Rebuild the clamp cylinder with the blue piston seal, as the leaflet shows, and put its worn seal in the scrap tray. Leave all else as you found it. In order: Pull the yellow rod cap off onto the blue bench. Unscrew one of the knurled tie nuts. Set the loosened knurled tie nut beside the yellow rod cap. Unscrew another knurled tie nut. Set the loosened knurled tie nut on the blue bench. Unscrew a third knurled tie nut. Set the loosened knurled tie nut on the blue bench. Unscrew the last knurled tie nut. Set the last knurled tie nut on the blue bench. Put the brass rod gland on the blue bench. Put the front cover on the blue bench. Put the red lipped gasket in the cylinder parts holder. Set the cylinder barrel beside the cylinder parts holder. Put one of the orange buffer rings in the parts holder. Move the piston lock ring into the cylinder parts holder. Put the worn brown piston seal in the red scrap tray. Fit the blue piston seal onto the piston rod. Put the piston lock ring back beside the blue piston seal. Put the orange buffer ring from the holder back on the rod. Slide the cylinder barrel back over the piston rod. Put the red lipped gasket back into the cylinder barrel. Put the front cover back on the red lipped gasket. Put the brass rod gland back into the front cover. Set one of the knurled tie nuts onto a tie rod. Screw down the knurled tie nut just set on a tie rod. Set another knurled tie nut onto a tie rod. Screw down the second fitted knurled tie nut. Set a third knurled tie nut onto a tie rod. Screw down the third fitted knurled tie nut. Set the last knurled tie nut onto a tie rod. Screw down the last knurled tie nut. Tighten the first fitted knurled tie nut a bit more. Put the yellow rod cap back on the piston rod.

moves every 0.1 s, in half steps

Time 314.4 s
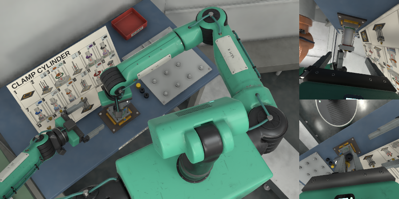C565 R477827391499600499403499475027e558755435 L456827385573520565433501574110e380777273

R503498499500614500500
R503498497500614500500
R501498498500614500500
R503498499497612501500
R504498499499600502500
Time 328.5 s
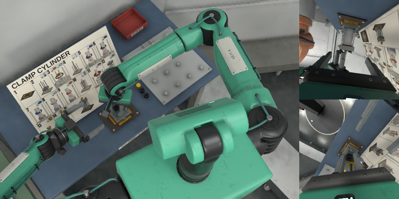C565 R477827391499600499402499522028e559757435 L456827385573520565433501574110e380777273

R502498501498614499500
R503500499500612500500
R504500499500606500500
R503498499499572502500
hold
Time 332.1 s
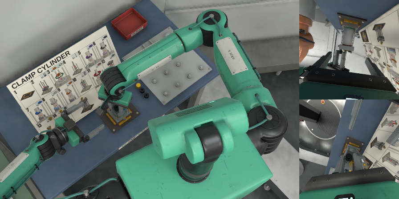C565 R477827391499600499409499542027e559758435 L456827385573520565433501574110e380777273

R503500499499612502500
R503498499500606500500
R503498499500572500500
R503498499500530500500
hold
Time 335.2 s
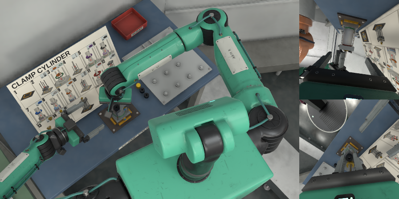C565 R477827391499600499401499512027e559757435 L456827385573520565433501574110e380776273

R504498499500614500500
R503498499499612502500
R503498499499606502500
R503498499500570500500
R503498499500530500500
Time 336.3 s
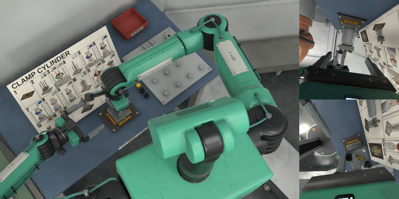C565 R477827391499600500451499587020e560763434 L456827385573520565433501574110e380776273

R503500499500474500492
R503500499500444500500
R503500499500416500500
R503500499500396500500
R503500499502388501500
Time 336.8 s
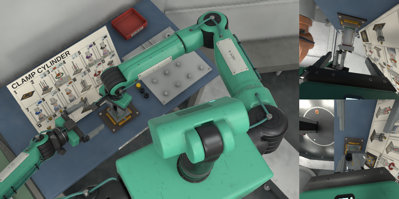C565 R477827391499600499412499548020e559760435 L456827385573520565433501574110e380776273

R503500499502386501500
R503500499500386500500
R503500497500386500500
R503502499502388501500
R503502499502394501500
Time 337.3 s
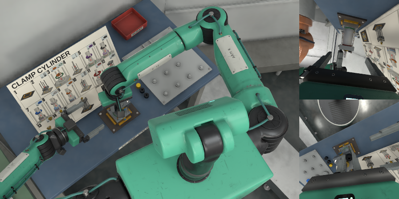C565 R477827391499600499414499449020e558754435 L456827385573520565433501574110e380776273

R503502499500428500500
R504502499500470500500
hold
hold
R503498499500500500500
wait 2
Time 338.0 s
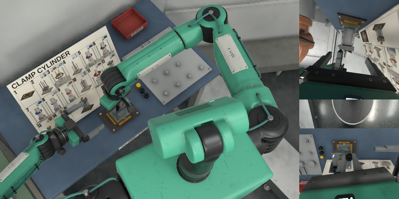C565 R477827391500600499435499424020e558753435 L456827385573520565433501574110e380776273

hold
R503498499500500500515
R503498499500500500507
hold
hold
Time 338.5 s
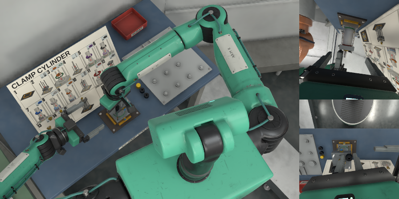C565 R477827391500600499435499424027e558753435 L456827385573520565433501574110e380776273

R503498499500508500500
R503500499500536500500
R503502499500566500500
R504502499500592500500
R504500499500606500500
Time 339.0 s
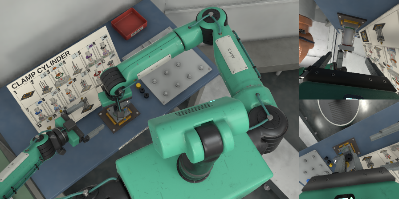C565 R477827391500600499406499467027e558755435 L456827385573520565433501574110e380776273

R503498499499612502500
R502498501499614502500
R503498499500614500500
R503498499498614499500
R503500499500610500500
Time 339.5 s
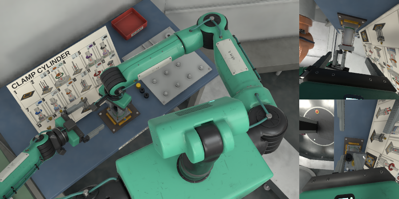C565 R477827391499600499423500564027e559761434 L456827385573520565433501574110e380776273

R504500499500598500500
R504498499499560502500
hold
hold
R503498499500500500487
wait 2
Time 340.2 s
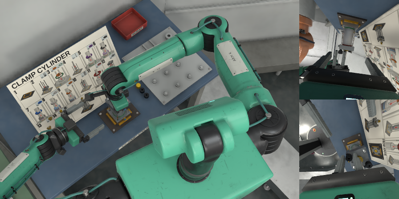C565 R477827392498600500452500588027e561764434 L456827385573520565433501574110e380776273

hold
hold
hold
R502498501500492500500
R502498501502466501492
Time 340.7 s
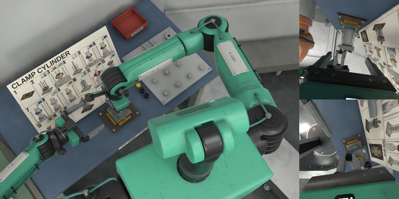C565 R477827391498600499447500585020e561764434 L456827385573520565433501574110e380776273

R502498501502436501500
R502498501502408501500
R503498499502392501500
R503498499502386501500
R503496499502386501500
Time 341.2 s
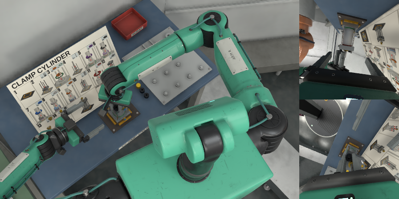C565 R477827391499600499401499512020e559759435 L456827385573520565433501574110e380776273

R503496499502386501500
R503496499502386501500
R503496499502390501500
R503496499502402501514
R503496499500440500507
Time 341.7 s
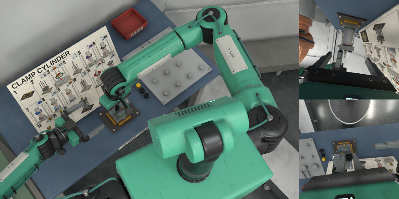C565 R477827391499600499432499427031e558754435 L456827385573520565433501574110e380776273

hold
hold
R502500501502508501500
R503500499500534500500
R503498499500564500500
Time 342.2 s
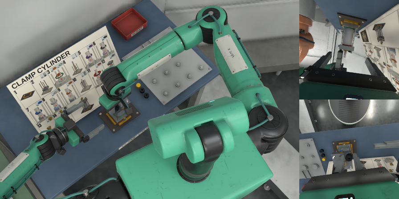C565 R477827391500600499423499436027e558754435 L456827385573520565433501574110e380776273

R503498499500592500500e503512499
R503498499499608502500e503512499
R503498499499614502500
R504498501498614499500
R504498499498614499500
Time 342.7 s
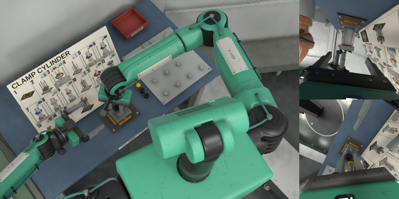C565 R477827392499600499404499529027e559758435 L456827385573520565433501574110e380776273

R503500499500614500500
R503500499500610500500
R503500499499596502500
R504498499500558500500
R504498499500522500500
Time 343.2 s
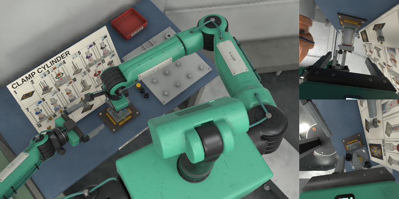C565 R477827392499600500451500587027e560763434 L456827385573520565433501574110e380776273

hold
R503500499500498500487
R503500499500498500500
hold
hold
R503498499500494500492
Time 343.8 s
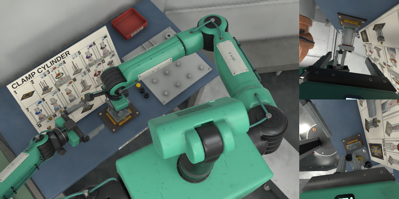C565 R477827392499600500451500587020e560763434 L456827385573520565433501574110e380776273

R503498499500466500500
R503498499502434501500
R503498499502410501500
R503498499500394500500
R503500499500386500500
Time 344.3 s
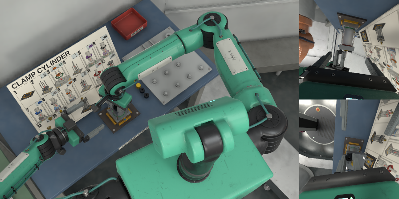C565 R477827391499600499409499542020e559760435 L456827385573520565433501574110e380776273

R503500499502384501500
R503498499502386501500
R503498499502388501500
R503500499500390500500
R503498499500402500500
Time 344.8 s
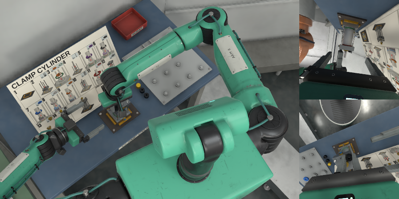C565 R477827391499600499417499444020e558754435 L456827385573520565433501574110e380776273

R504496499500442500500
R504492499500478500500
hold
hold
hold
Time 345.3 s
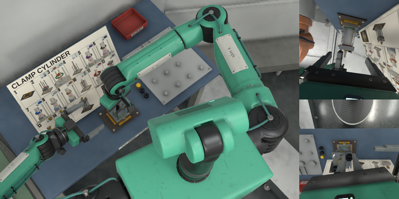C565 R477826391500600499435499424020e558753435 L456827385573520565433501574110e380776273

R504492499
R504486499
R504484499
R504486499
R503486499
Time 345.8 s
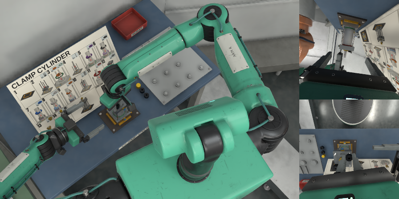C565 R478823391500600499435499424020e558751435 L456827385573520565433501574110e380776273

R503486499
R501480498
R501470498
R503452499
R509444503
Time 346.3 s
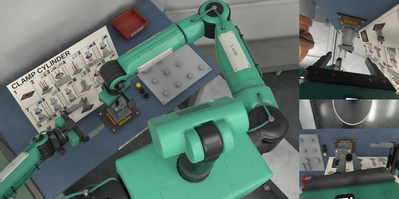C565 R478815391500600499435499424020e558748436 L456827385573520565433501574110e380776273

R529458520500504500500
R552478539500510500500
R567494550500512500500e580492514
R571500553500510500500e583492511
R571504553500510500500e586494508
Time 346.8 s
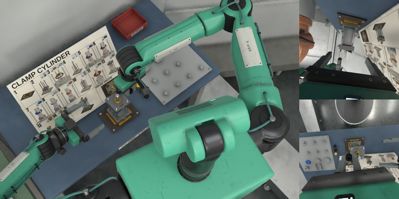C565 R492812403499600499429499430020e575743439 L456827385573520565433501574110e380776273

R569506553500512500500
R567508550500512500500
R566518548500512500500
R555542536
R541566522501504498500
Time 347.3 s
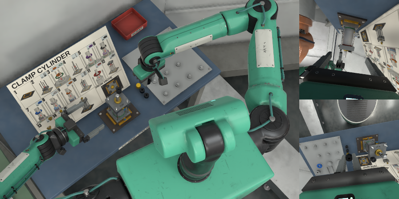C565 R507819415499600499423499436020e595745439 L456827385573520565433501574110e380776273

R524580510
R516584503
R511586499
R511588498
R509584499e493538496
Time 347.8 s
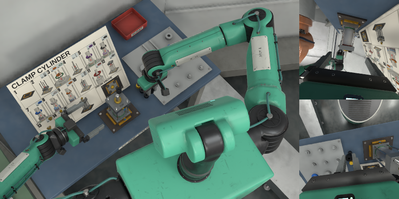C565 R511842416500600499422499437020e597757437 L456827385573520565433501574110e380776273

R506578502
R500566500
R499556496
R499542496
R501530498
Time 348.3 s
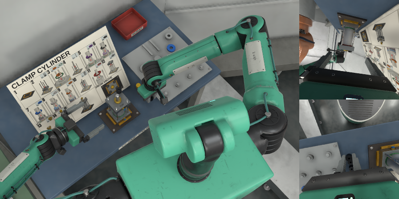C565 R511858416500600499422499437020e595766436 L456827385573520565433501574110e380776273

R501514498
hold
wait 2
R503500499
R503504499
R503506499
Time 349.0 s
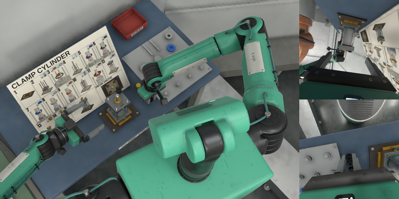C565 R511859415500600499422499437020e594767436 L456827385573520565433501574110e380776273

hold
R503500499
R503500497
hold
R501500498
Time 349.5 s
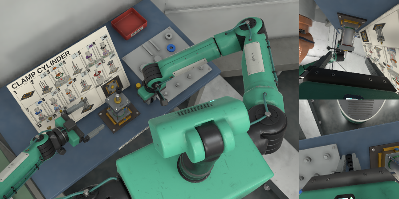C565 R511860415500600499422499437020e594768435 L456827385573520565433501574110e380776273

R500502500
hold
R503502499
hold
R503500499
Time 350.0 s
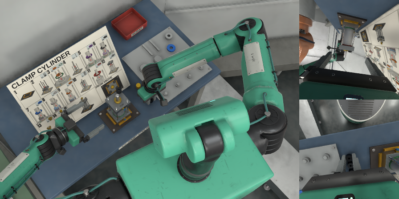C565 R511861415500600499422499437020e594768435 L456827385573520565433501574110e380776273

R503502499
hold
R503498499
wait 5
R503498499500500500514
R503498499499500502509
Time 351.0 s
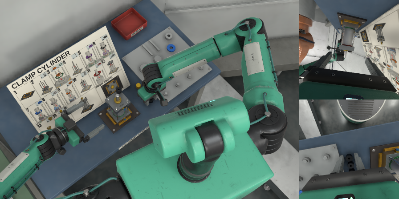C565 R511861415500600499422499437034e594768435 L456827385573520565433501574110e380776273

hold
hold
R500500500
hold
hold
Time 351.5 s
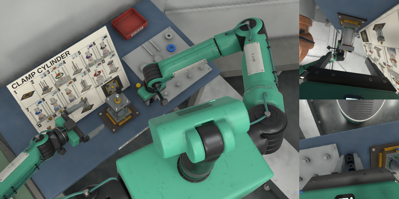C565 R511861415499600499422498437029e594768435 L456827385573520565433501574110e380776273

hold
R503484497502500501504
R505468497
R504450499500500500497
R504438501
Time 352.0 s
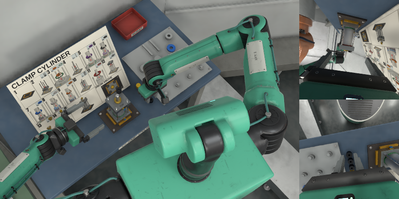C565 R511854415499600499422499437030e596765436 L456827385573520565433501574110e380776273

R502426501
R501416498
R497408495500506500500
R494406494500514500500
R486410491500524500500
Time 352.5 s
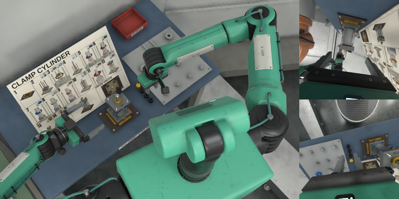C565 R510831415499600499418499442030e598754438 L456827385573520565433501574110e380776273

R479416489501532498500e478460507
R472428488499536497500e470466507
R468438489498538499500e466474506
R470460490500538500500
R475478494500538500500
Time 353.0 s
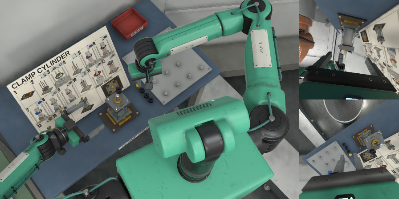C565 R502815412499600499404499473030e591747439 L456827385573520565433501574110e380776273

R478488497499538502500
R480492497500538500500
R481494494500538500500
R479496493500538500500
R476500496499538502500
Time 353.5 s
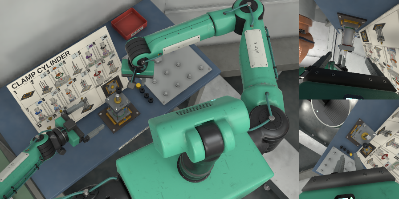C565 R496814411499600499400499508030e585747439 L456827385573520565433501574110e380776273

R473500497499538502500
R475500498500538500500
R475500498500538500500
R476500496500538500500
R477500494500538500500e473500499
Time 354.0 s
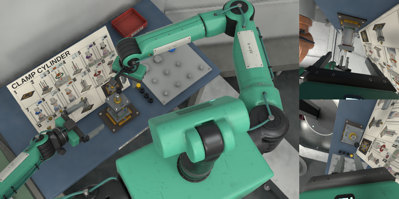C565 R488815411499600499409499542030e578749439 L456827385573520565433501574110e380776273

R477500494500538500500
R475498498500538500500
R475496498499538502500
R478498497501538503500
R480504495502536501500
